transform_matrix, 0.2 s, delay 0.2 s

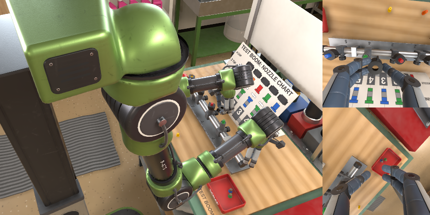R 520 -190 1047, -12 -9 -99, -80 -59 15, 25, tips 0 -21 145, 12 21 147, -12 20 146. L 591 73 1044, 0 1 -100, 16 99 1, 22, tips 0 20 145, 12 -19 146, -12 -20 146. Base. Camera -74 -560 1904, 35 61 -70, 88 -47 3
right matrix: 0.594 -0.796 -0.120 0.520 -0.805 -0.587 -0.089 -0.190 0.000 0.150 -0.989 1.047; gripper: 0.025; thumb: 0.000 -0.021 0.145; index: 0.012 0.021 0.147; middle: -0.012 0.020 0.146
left matrix: -0.987 0.159 0.004 0.591 0.159 0.987 0.005 0.073 -0.003 0.006 -1.000 1.044; gripper: 0.022; thumb: 0.000 0.020 0.145; index: 0.012 -0.019 0.146; middle: -0.012 -0.020 0.146
base: 0.000 0.000 0.000

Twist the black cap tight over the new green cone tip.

right matrix: 0.591 -0.797 -0.124 0.521 -0.807 -0.583 -0.094 -0.189 0.003 0.156 -0.988 1.047; thumb: 0.000 -0.022 0.145
left matrix: -0.991 -0.135 -0.002 0.588 -0.135 0.991 0.008 0.040 0.001 0.008 -1.000 1.015; gripper: 0.007; thumb: 0.000 -0.005 0.135; index: 0.012 0.002 0.136; middle: -0.012 0.001 0.137
